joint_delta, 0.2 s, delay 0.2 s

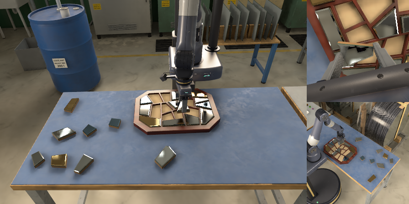R joints 9 36 107 0 36 -105, 423 -58 83, 1 0 -100, -99 -10 -1, 64. Torso joints 530. Base. Camera 1195 -135 722, -78 -5 -63, -3 100 -5

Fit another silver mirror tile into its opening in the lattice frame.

R626499554495449219492 B500500500
